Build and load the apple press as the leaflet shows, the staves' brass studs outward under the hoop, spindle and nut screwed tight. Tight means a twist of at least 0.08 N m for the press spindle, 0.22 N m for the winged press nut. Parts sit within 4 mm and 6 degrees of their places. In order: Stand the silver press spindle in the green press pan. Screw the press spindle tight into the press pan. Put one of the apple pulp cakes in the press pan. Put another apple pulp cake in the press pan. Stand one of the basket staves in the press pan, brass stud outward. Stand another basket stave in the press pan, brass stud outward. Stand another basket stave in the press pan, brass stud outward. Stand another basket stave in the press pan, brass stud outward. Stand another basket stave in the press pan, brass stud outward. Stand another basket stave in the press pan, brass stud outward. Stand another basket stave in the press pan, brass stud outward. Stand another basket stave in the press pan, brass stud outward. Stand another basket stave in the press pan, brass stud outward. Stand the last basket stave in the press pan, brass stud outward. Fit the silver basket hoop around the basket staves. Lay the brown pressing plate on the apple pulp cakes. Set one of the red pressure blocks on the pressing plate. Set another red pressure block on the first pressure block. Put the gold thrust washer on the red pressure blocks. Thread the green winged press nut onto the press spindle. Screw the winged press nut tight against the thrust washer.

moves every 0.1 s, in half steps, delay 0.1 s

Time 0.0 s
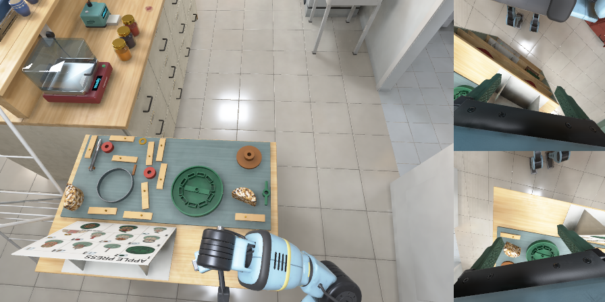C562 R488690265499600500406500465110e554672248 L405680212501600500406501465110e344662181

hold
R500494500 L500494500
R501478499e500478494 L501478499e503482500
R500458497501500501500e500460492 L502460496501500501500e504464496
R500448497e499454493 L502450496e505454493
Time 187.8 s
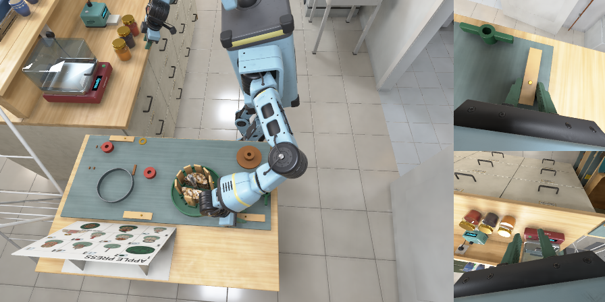C562 R392704499446583512520526405034e442638564 L505759309557582496494500400027e536673331

hold
hold
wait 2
L499478501500500503500
L496456501502502511500
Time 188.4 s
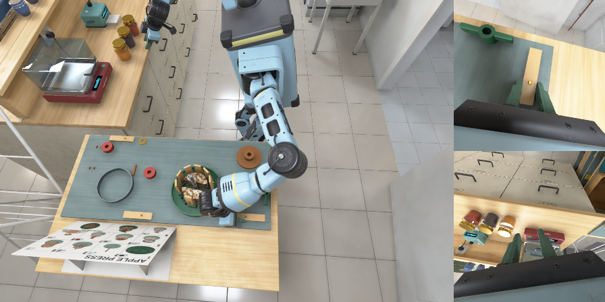C562 R392704499446583512520526405034e442638564 L504757309556583496494500400027e538673332

L487450506511508533500e572498524
L472450514518514556500e600508540
L456446523522516569500e598520547
L445442528521516572500e582530547
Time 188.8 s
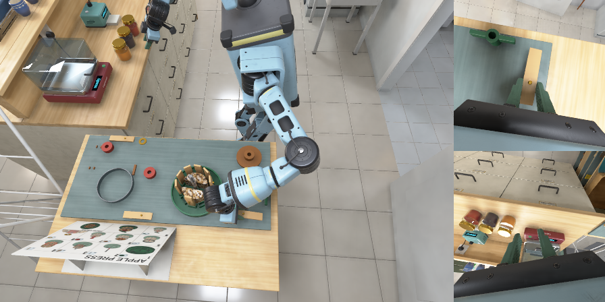C562 R392704499446583512520526405034e442637564 L500747311529596502485506401027e556674339

L434440535523516574500e567542545
L427440538523518574500e549552540
L425446540523518574500e533562534
L427454541523518574500e521574532
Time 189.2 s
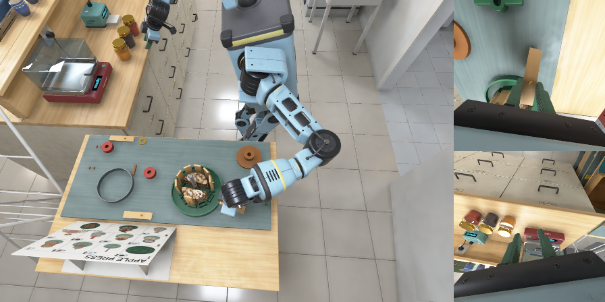C562 R392704499446583512520526405034e442638564 L484732319470593520466508406027e567685348

L433466539524516572500e510584532
L444480534522516566500
L459492523515512553500
L475500514512508538500
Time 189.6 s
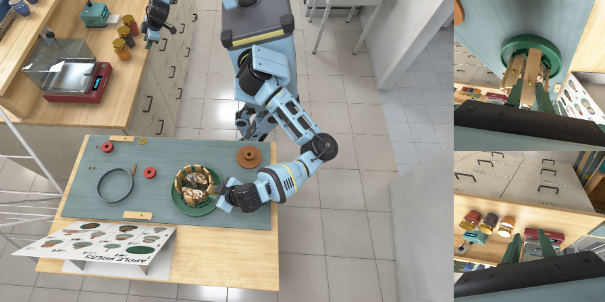C562 R392704499446583512520526405034e442637564 L473726326436568536453503412027e568702354

L488502508507504520500
L497502503504502507500
hold
L500500500
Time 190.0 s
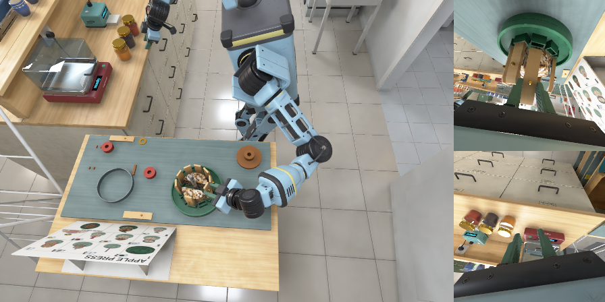C562 R392704499446583512520526405034e442637564 L470727327429557541451500413027e567706356

hold
hold
L501504499499500501500
L500508497
L500510497
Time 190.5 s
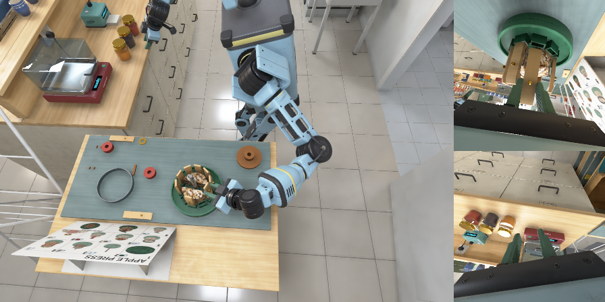C562 R392704499446583512520526405034e442637564 L470727327429557541451500413027e567706356

L500508497
hold
hold
hold
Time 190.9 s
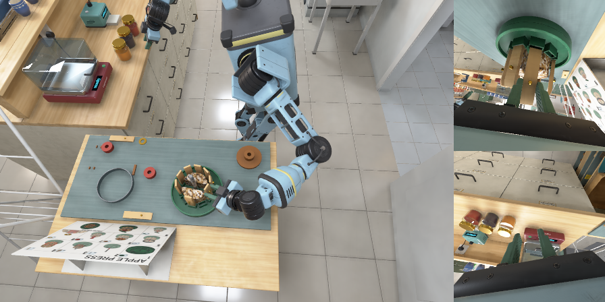C562 R392704499446583512520526405034e442637564 L470729327429557540451500413027e567706356

hold
L500504503500500503500
L500506503
L500508500
L499508499
L500510500
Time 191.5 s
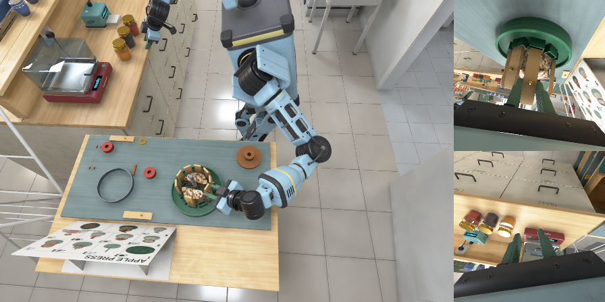C562 R392704499446583512520526405034e442637564 L470730327428556540451499413027e567707356

L499510501
L499510501
L500508500e500490494
L500510500e503484495
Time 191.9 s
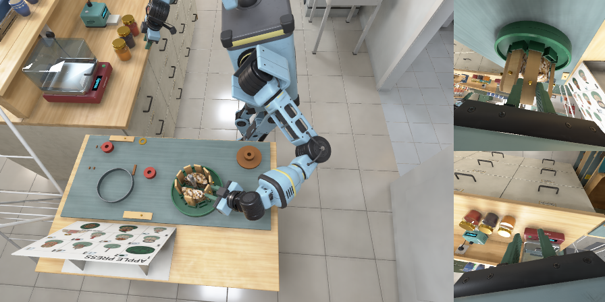C562 R392704499446583512520526405034e442637564 L470732327428556540451499413027e567707356

L499510501e503486495
L499510501e504486496
L500508500e502484493
L500510500e502490496
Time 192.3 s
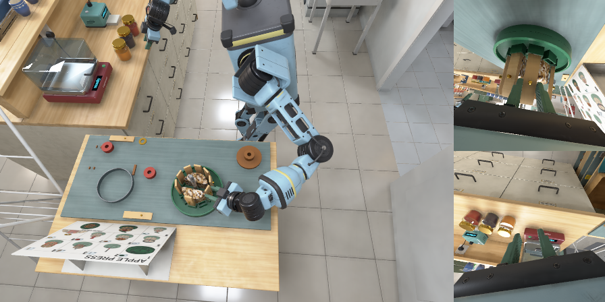C562 R392704499446583512520526405034e442637564 L470734327428556540451499413027e568703355

L500508500e499494496
L500502500e499494496
hold
hold
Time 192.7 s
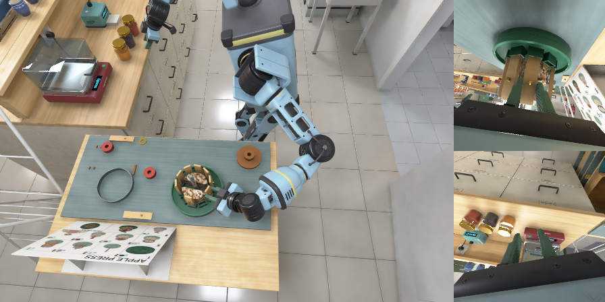C562 R392704499446583512520526405034e442637564 L470735327428556540451499413027e569702355

hold
L499502501500500500515
L499502501500500500507
hold
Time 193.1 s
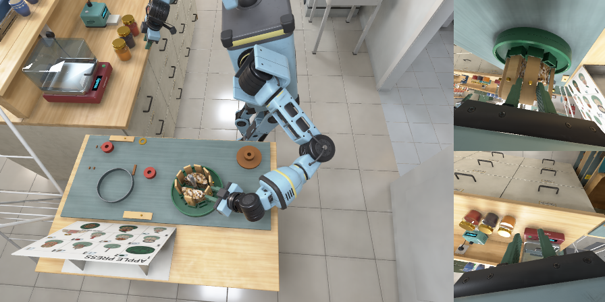C562 R392704499446583512520526405034e442637564 L470736327428556540451499413041e569702355

hold
hold
hold
L504492496
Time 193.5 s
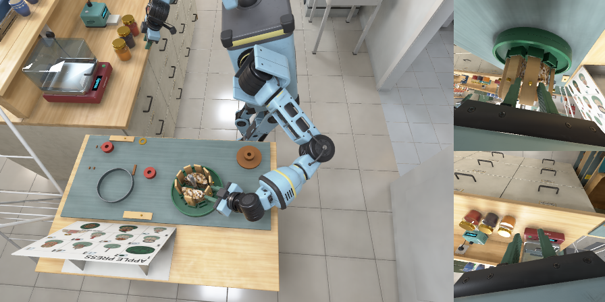C562 R392704499446583512520526405034e442637564 L470736327428556540451499413034e569702355

L512474492
L517460495506494495500
L517452504518482487500
L515444511528470478500
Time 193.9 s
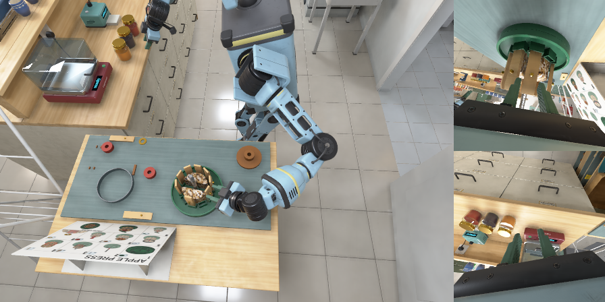C562 R392704499446583512520526405034e442637564 L473728326428557539456507410034e571698355

L513440515538462471500
L510438518544454469500
L508438517546450467500
L503440516546448467512
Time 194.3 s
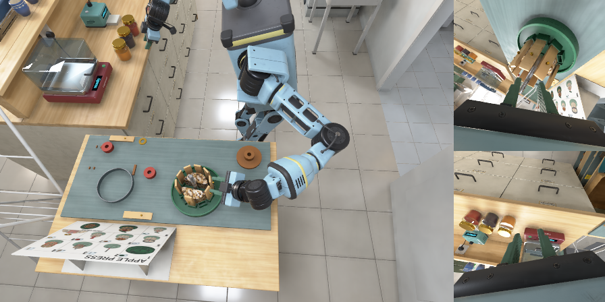C562 R392704499446583512520526405034e442637564 L476714330430562535492542409034e577683356

L498442515544448469500
L492446515546446470500
L488450513545446473500
L484454509545444473500
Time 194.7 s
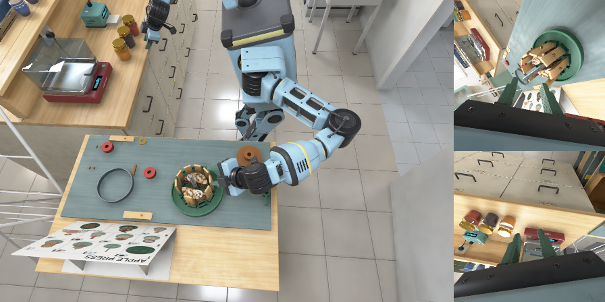C562 R392704499446583512520526405034e442637564 L474701334432568528542567439046e578666357

L477460507544444474500e485430498
L469466504542442476500e481454490
L462470502542442476500e476476482
L459474499541442477500e471468480
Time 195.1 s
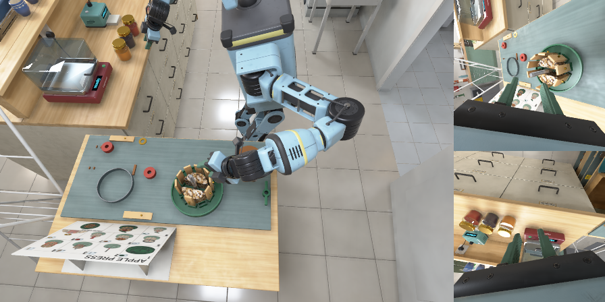C562 R392704499446583512520526405034e442637564 L468695335435572523569569481046e574655355

L458484498538446480500e465450485
L455488497536448484500e457430490
L445494493536444484500e443424487
L434502486538438482500
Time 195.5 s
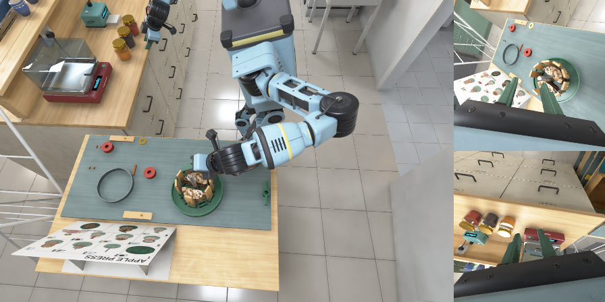C562 R392703499446583512520526405034e442637564 L456692333437576517576554537046e564641352

L423516483539436484500
L415528480538438485500
L411540475536440486500
L411552469532442488500
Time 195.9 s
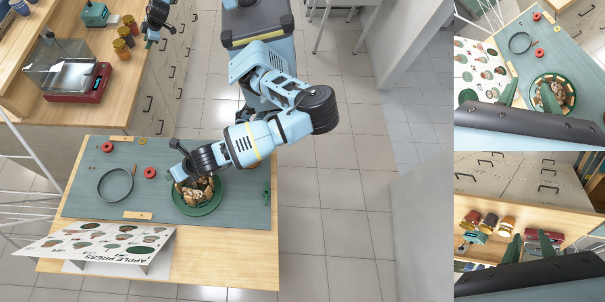C562 R392704499446583512520526405034e442637564 L437699329440579511553529580046e542630345

L411564467527448492500
L414574464524454494500
L420584461522460494500e394536468
L427590460517466495500e402550472
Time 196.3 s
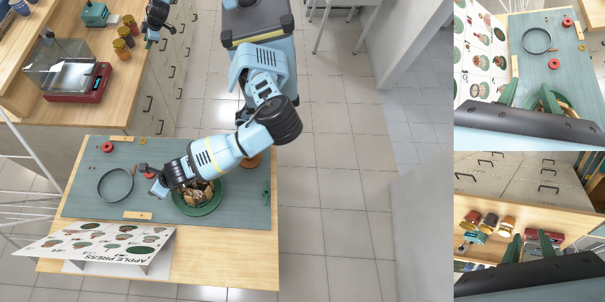C562 R392704499446583512520526405034e442637564 L419716321442581507525509596046e518634338

L436590461513474496500e419564473
L447588464509480498500
L459578467506484500500
L469574471504488499500
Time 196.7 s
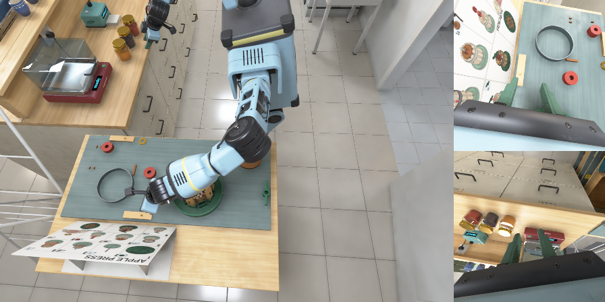C562 R392704499446583512520526405034e442637564 L408735313443582505511502599046e504649333

L475562474503492500500
L481554479503496500500
L487540485501498501500
L492522491500498500500
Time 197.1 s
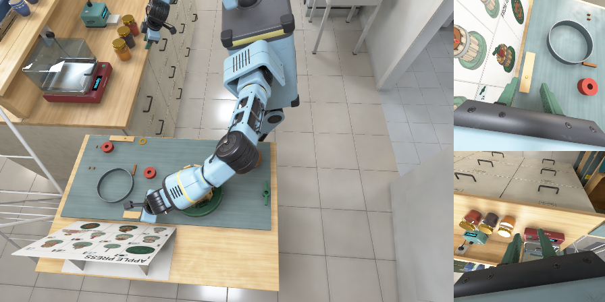C562 R392704499446583512520526405034e442637564 L405745310443582505507499600046e498661331

L496508496
hold
hold
hold
L494518503
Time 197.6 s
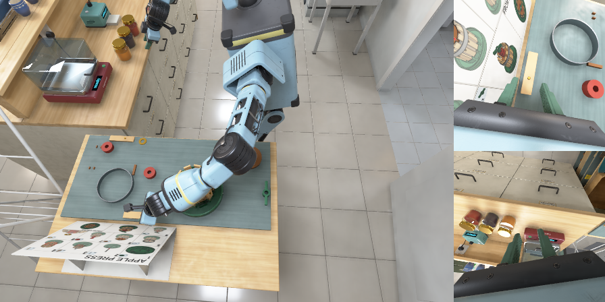C562 R392704499446583512520526405034e442637564 L404746309443582504507500600046e497661332

L488536505499498501500
L488544505
L487540504500500503500
L487536504
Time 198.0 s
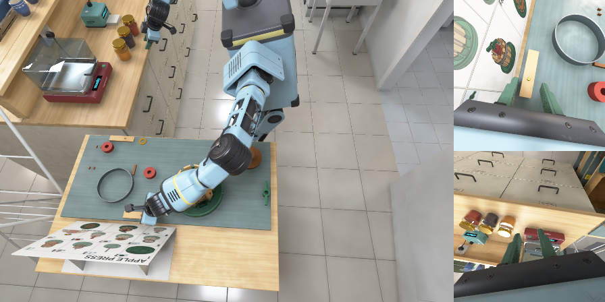C562 R392704499446583512520526405034e442637564 L402754310442582503506500600046e492665332

L489530502500500500460
L493516501500500500460
L497506500500500500460
L500500500500500500472
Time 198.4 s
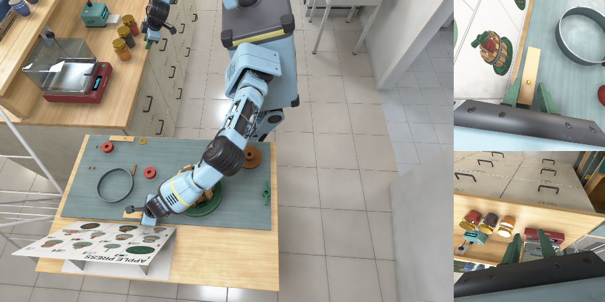C562 R392704499446583512520526405034e442637564 L400758310442582503506500600027e489668333

hold
hold
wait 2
L499476499499504501500
L499454496494512500500
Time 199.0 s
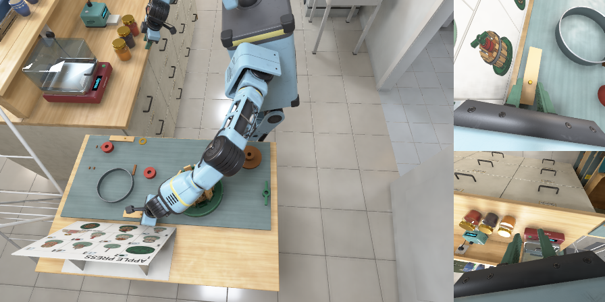C562 R392704499446583512520526405034e442637564 L400756310442581503507501600027e490667333

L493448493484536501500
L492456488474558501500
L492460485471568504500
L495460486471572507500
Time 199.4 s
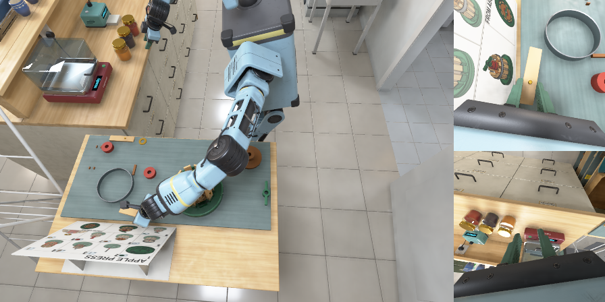C562 R392704499446583512520526405034e442637564 L399746308444582511543517589027e491667332

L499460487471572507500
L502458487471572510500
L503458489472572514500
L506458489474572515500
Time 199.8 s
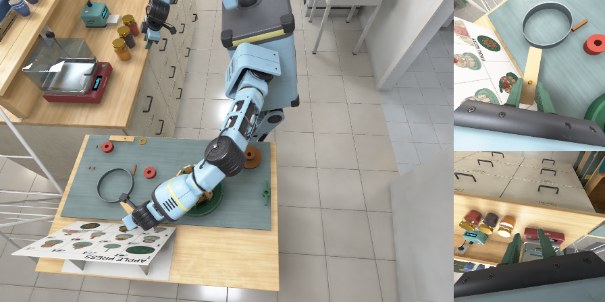C562 R392704499446583512520526405034e442637564 L399738305447582521576535555028e489668333

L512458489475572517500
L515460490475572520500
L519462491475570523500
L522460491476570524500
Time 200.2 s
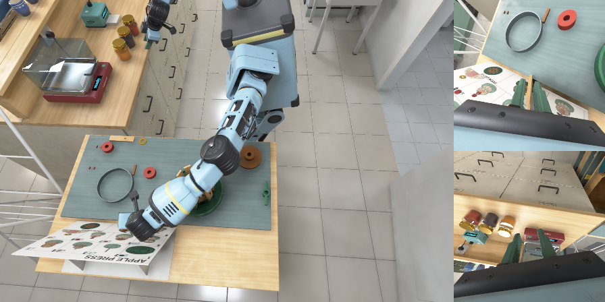C562 R392704499446583512520526405034e442637564 L402729303450580533585553501003e485669334

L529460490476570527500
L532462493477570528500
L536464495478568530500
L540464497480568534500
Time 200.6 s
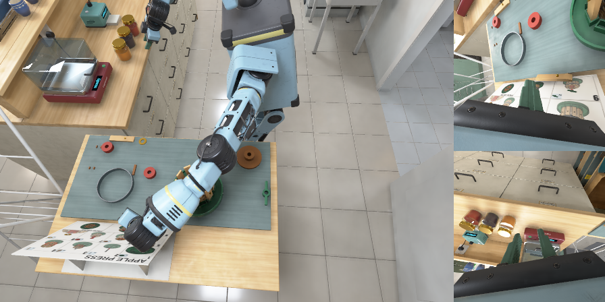C562 R392704499446583512520526405034e442637564 L408721301454577544560564451000e482670336

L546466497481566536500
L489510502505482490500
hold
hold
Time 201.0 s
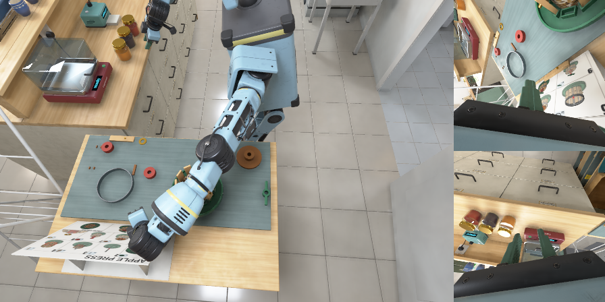C562 R392704499446583512520526405034e443637564 L410719301455576547548565441000e483670335

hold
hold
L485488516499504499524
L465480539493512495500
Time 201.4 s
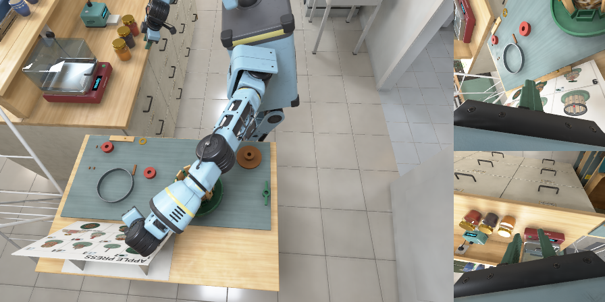C562 R392704499446583512520526405034e442637564 L409718302455577546549564441000e483669336

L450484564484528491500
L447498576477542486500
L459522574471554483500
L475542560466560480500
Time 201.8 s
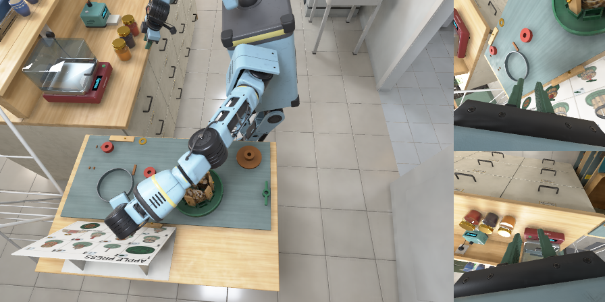C562 R392704499446583512520526405034e442637564 L400717315472585544538552423024e472664342

L492550542464564478500
L503552527464566478500
L508554515463566479500
L511552506463564479500
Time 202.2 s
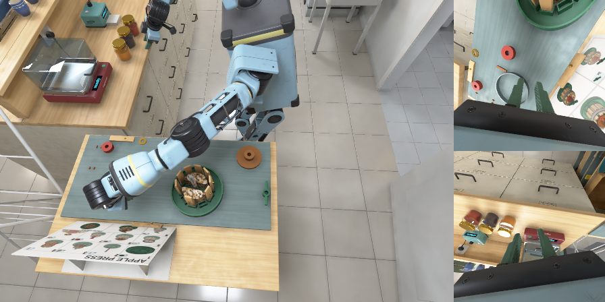C562 R392704499446583512520526405034e442637564 L399730324508598520494521402024e461664350

L516548497464564478500
L518546490464564478500
L519544483464564478500
L520540477463564479500
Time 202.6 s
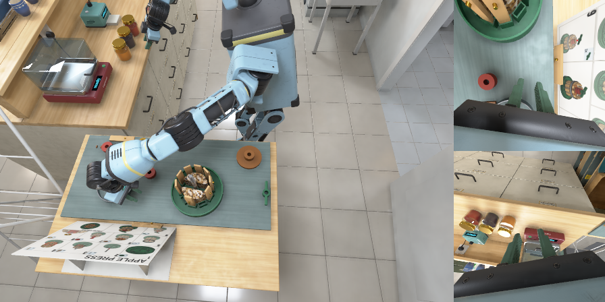C562 R392704499446583512520526405034e442637564 L402740322525596485450499414024e458663353

L519534473463564479500
L519532470464566478500
L519528467464564478500
L521526463466564480500
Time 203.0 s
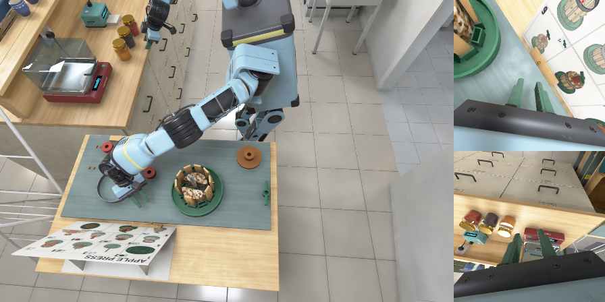C562 R392704499446583512520526405034e442637564 L406747316524584451417491444024e458660353

L519520459466564480500
L518518460466560480500
L513514467470550484500
L511508474478540487500e499496501
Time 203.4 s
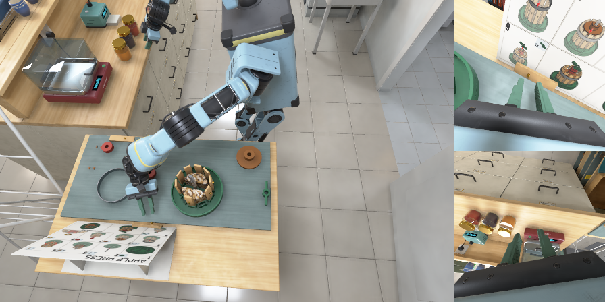C562 R392704499446583512520526405034e442637564 L411752307504563423400498493024e459659353

L507504483488524492500e500494503
L502502493495510497500
hold
hold
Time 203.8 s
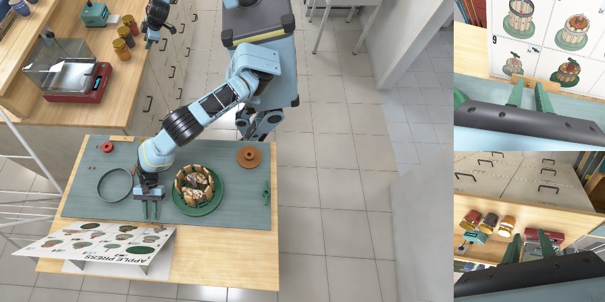C562 R392704499446583512520526405034e443637564 L412752305497559419400501505024e458658353

hold
hold
L500510494
L501522489
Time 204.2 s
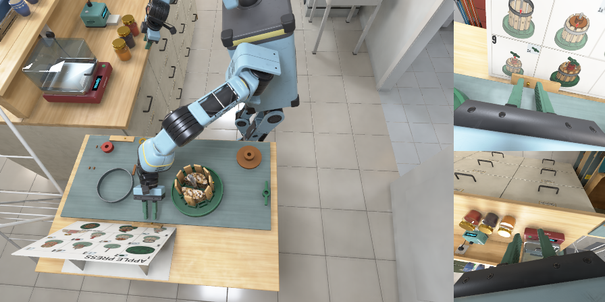C562 R392704499446583512520526405034e443637564 L412754304497559419400501504024e458659353

L501524486
L501518489
L500512492
L500508492
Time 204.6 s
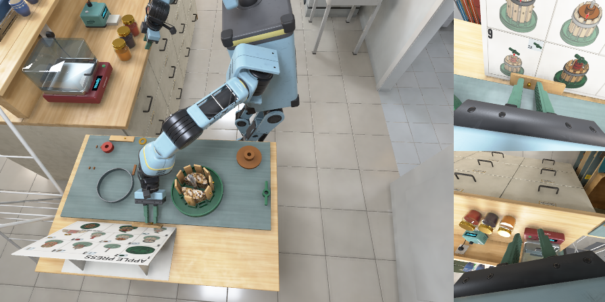C562 R392704499446583512520526405034e443637564 L412758302497559419400501504024e457662353

hold
L501502499500500500476
L500500500
L500500500
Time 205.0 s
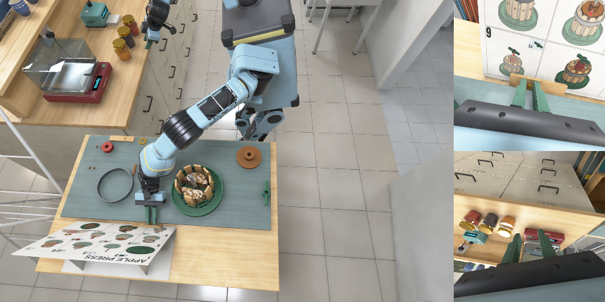C562 R392704499446583512520526405034e443637564 L412758301497559419400501504007e457663353

hold
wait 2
L499488499
L499474499
L501470504
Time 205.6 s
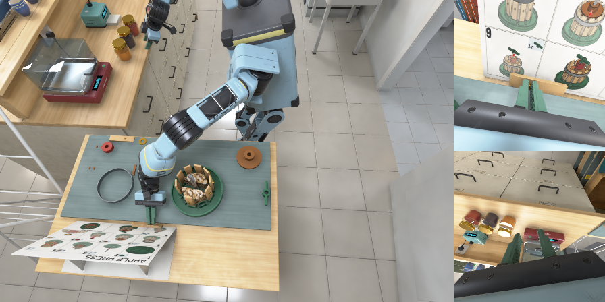C562 R392704499446583512520526405034e443637564 L411756301497559419400501504006e458661353

L504474510
L501476513501498501500
L501480516504494504500
L503488516514484509500
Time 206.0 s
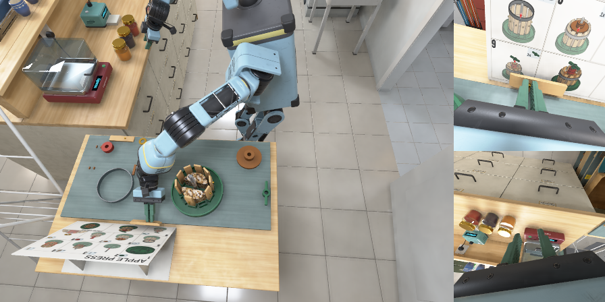C562 R392704499446583512520526405034e443637564 L412750304498560420400500503006e460656352

L506494519520472514500
L507496523526466517500
L505498530529464520500
L505498533529464520500
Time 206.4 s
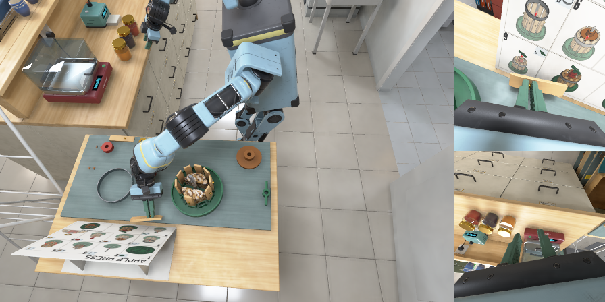C562 R392704499446583512520526405034e443637564 L413749308506572431402491482006e465655349

L505498536529464520500
L506500537530464522500
L506502540530462522500
L505504541530462519500
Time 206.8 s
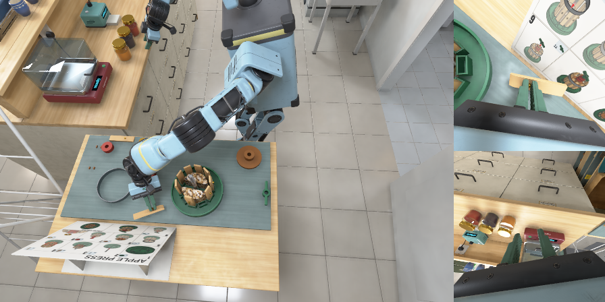C562 R392704499446583512520526405034e443637564 L414749316510586451414483453006e470654344

L503504540530464519500
L502506536529464520500
L502508536529464520500
L502510533530464522500
